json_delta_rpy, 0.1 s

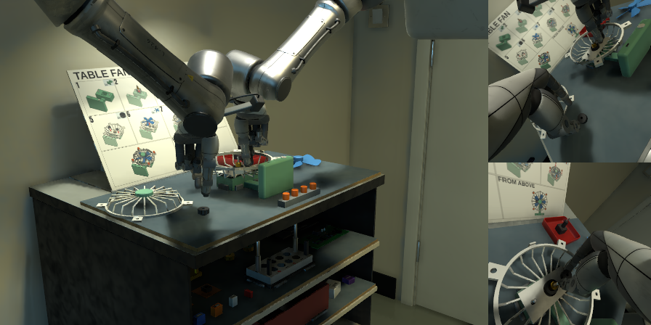R 631 -63 62, 0 0 -100, 58 -81 0, 6, tips 16 34 134, 17 65 135, 7 47 70, -11 45 61. L 519 147 67, 0 0 -100, -95 30 0, 19, tips 14 -26 134, 16 -75 135, 7 -46 80, -11 -44 71. Camera -245 675 346, 75 -62 -25, -64 -77 -2

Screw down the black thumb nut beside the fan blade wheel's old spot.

{"right": {"position": {"x": -0.9, "y": -0.8, "z": -0.3}, "grip": 0.00, "ring": {"ring_x": 0.0, "ring_y": 2.1, "ring_z": -0.7}}, "left": {"position": {"x": 0.0, "y": -0.1, "z": 0.0}}}
